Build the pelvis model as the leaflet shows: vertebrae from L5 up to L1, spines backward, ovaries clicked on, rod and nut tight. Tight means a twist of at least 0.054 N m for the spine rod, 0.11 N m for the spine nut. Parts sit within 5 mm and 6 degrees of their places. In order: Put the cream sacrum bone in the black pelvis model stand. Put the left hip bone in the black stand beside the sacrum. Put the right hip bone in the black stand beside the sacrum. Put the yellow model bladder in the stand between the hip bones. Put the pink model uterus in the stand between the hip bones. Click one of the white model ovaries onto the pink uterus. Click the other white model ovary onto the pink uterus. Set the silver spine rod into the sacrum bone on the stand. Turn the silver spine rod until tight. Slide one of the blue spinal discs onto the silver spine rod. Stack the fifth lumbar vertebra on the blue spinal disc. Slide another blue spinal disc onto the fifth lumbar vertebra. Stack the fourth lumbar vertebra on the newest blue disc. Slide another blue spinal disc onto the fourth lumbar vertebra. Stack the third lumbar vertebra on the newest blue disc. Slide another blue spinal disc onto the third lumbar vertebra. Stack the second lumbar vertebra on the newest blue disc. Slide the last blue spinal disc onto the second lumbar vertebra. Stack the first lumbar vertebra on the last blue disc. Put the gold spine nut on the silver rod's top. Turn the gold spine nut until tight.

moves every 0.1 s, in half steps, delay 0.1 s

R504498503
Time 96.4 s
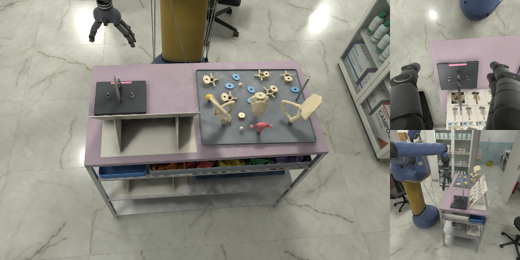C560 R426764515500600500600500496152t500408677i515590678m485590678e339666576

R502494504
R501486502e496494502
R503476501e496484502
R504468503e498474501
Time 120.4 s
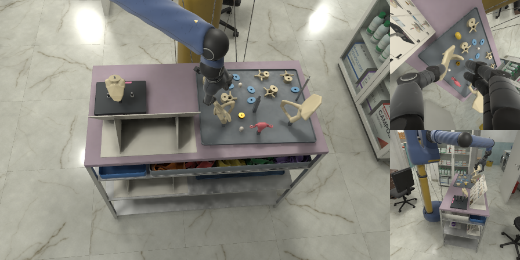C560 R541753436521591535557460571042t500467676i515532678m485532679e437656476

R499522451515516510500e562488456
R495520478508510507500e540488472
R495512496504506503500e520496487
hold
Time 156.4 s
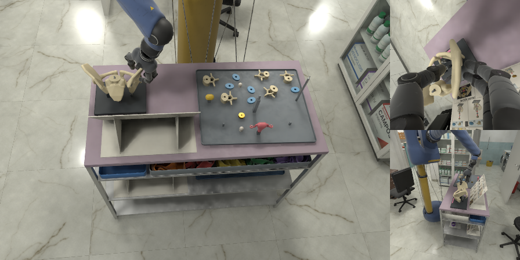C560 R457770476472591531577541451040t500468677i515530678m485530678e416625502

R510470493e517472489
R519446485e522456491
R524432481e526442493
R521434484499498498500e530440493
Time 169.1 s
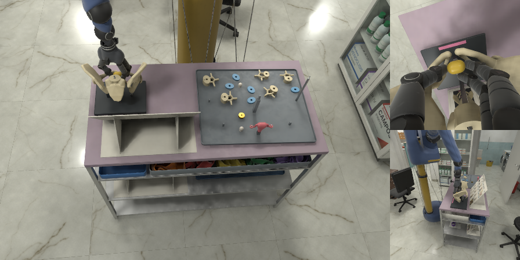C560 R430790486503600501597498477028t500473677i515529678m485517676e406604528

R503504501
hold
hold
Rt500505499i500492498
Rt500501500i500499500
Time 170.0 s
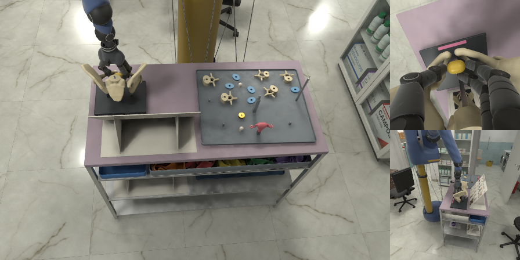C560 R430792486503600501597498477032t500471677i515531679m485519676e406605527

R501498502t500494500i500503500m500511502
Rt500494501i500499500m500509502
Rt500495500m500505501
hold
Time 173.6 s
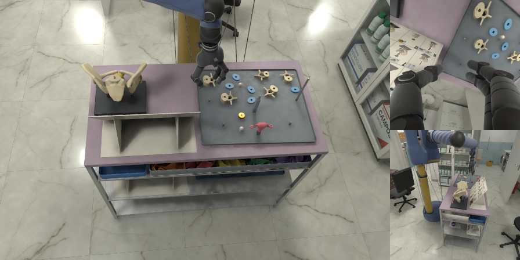C560 R533761458508599493589496546052t500462677i515537678m485536678e425660487

R525506496498496501500
R526506493
R526508493498496501500e520538487
R527508495e521520484
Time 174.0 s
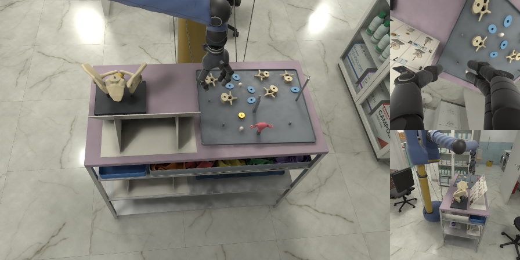C560 R539764456508599492587496548052t500462677i515537678m485536678e429672484

R527506495498496501500e518504483
R526506493e518502483
R526504493498496501500e517500484
R527504495e517500484
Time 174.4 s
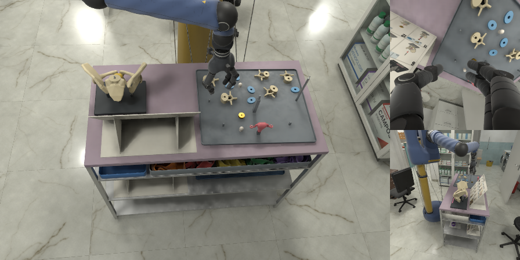C560 R544766454508599492586497551052t500462677i515537678m485536678e434674480

R527506495500496500500e519506485
R526506493500496500500e518506486
R529506491497496499500e518502486
R544510486497494499500e535512477
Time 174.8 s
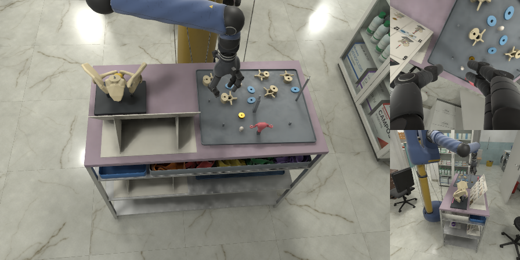C560 R549767453508599492585497553052t500462677i515537678m485536678e438675477

R558518481498492501500e548518468
R567524476498490501500e558524465
R578530468496488502500e565522461
R585536464496488500500e575512458
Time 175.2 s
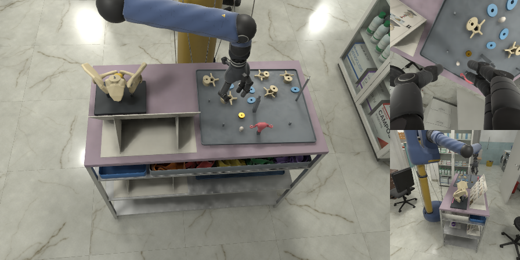C560 R563773447508599492581498559052t500462677i515537678m485536678e454681468

R590536464496488500500e583502456
R590534468496486500500e581488457
R584534471496486500500e580478460
R572532473496488500500e574486468
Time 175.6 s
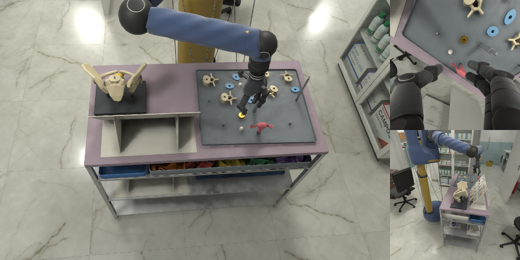C560 R582781439508599491574500567052t500462677i515537678m485536678e473679458

R549526481496490500500e547500482
R523516492497492499500
R507506501
hold
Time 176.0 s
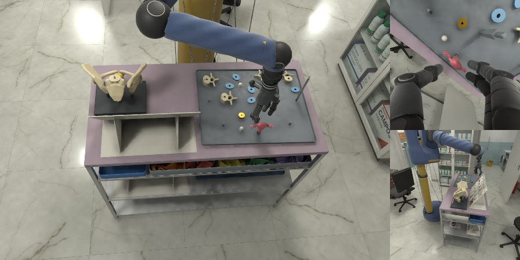C560 R591787435508599490570502572052t500462677i515537678m485536678e480679456

hold
hold
hold
hold
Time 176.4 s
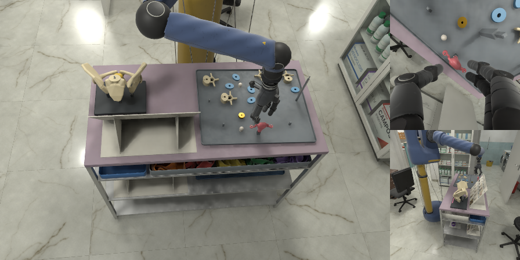C560 R592787435509599489570502572052t500462677i515537678m485536678e480679456

hold
hold
R498496505
hold
hold
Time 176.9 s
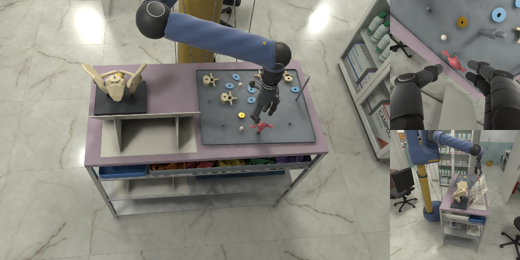C560 R591787435509599489570502572052t500462677i515537678m485536678e480679456

hold
R503512501
R504530500
R506546499
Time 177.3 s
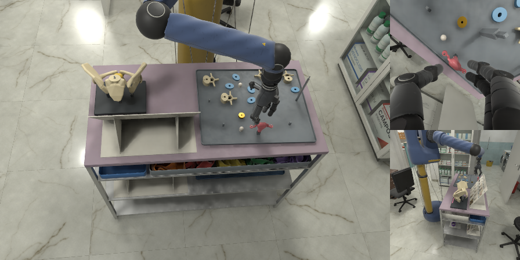C560 R592789435509599490570502572052t500462677i515537678m485536678e480680456

R506554499
R504546500
R502528499
R501510502
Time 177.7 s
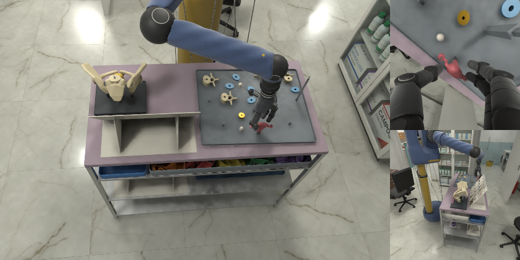C560 R593800434508599490570502572052t500462677i515537678m485536678e483685456

hold
hold
Rt500505500i500495500m500496500
Rt500513500i500487500m500488500
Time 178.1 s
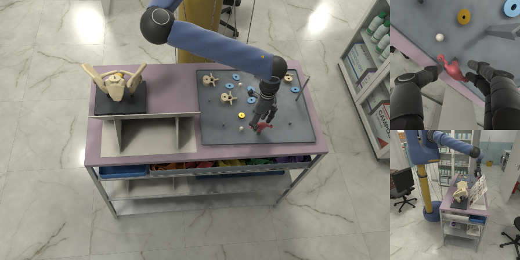C560 R593801434509599489570502572051t500463677i515536678m485536678e483685456

Rm500488500
Rt500504500i500493500m500493500
Rt500503499i500499499m500498499
Rt500507497i500498498m500496498
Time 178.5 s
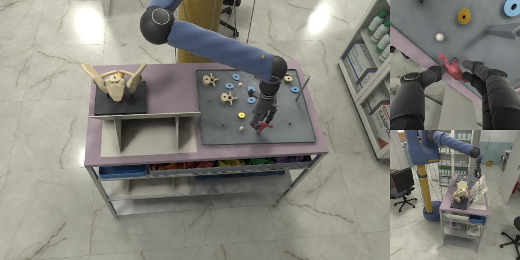C560 R593801434509599489570502572034t500471677i515525678m485528679e483685456

Rt500510496i500496497m500494497
Rm500493498
Rt500509497i500496499m500491498
hold
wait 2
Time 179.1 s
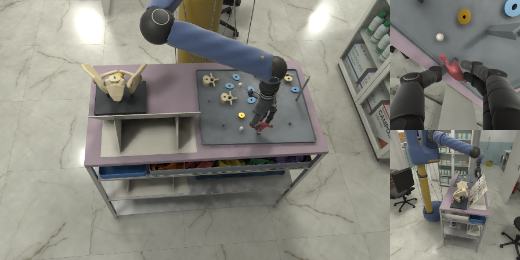C560 R593801434509599489570501572029t500473676i515520676m485529678e483685456

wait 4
R499496503500496500500
R498494501500492500500
R498492501498490501500
R498488501498492501500
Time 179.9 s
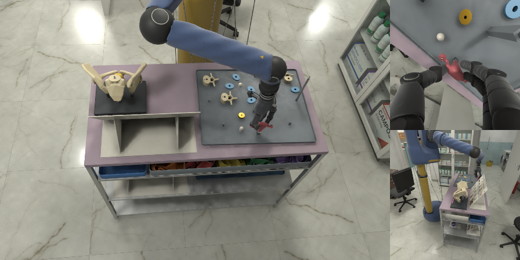C560 R593801434509599490567501575028t500474676i515520676m485529678e482685456

R498478501t500508498m500489497
R498468501
R499464503
R499470503
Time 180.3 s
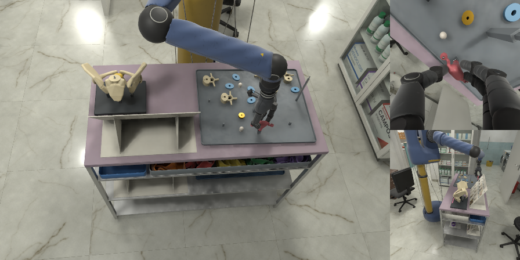C560 R592796433509599490565502576027t500475676i515520676m485529678e481683456

R501480502
hold
hold
hold
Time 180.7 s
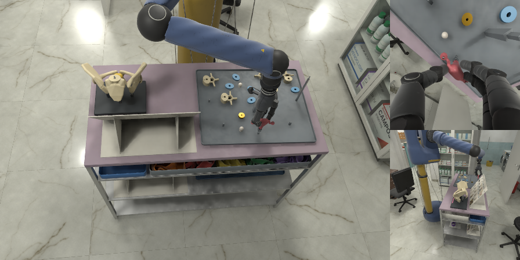C560 R592793433509599490565502576027t500475676i515520676m485529678e481682456

R492486506
R479474511502498499500e473480505
R458462522
R439456535503498496500
